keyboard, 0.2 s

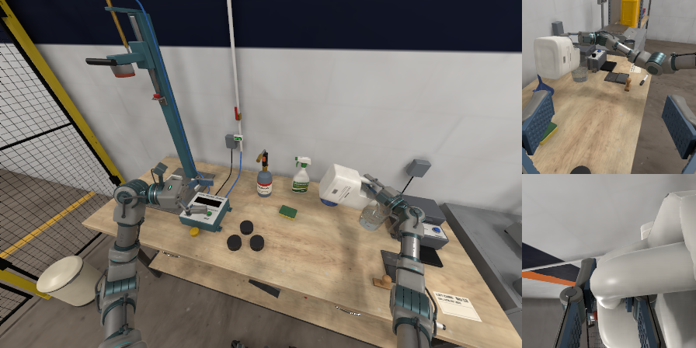R 491 539 616, -46 -11 88, -24 97 -1, 23. L -151 376 361, 100 9 5, 4 4 -100, 96. Base. Camera 1720, 0 63 77, 100 0 0

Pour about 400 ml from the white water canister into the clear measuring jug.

R> d1 j1 x23
